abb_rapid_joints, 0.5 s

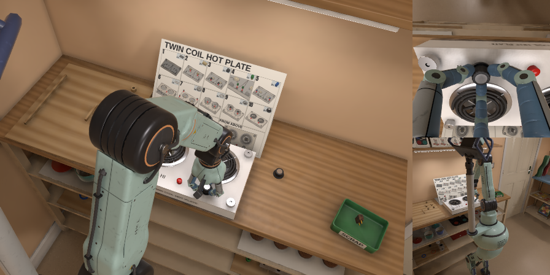R joints 13 7 130 4 35 -78, 330 -79 81, 1 0 -100, 48 88 1, 22, tips 0 -20 146, 17 10 146, -16 9 147. Torso joints 275. Base. Camera -177 -218 1030, 57 17 -80, 35 -94 5
MoveAbsJ [13.2,7.0,129.9,3.6,35.2,-77.7], vmax, fine, tool0;
g_MoveTo 22.5;
Set_thumb [0.0,-19.7,146.1];
Set_index [16.8,9.7,146.4];
Set_middle [-15.9,9.5,146.6];
Set_torso [274.7];
Set_base [0.0,0.0,0.0];

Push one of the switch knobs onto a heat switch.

MoveAbsJ [13.2,8.2,130.3,3.7,33.6,-77.8], vmax, fine, tool0;
g_MoveTo 7.9;
Set_thumb [0.0,-7.6,140.8];
Set_index [0.9,-0.3,137.3];
Set_middle [0.1,-0.5,137.6];
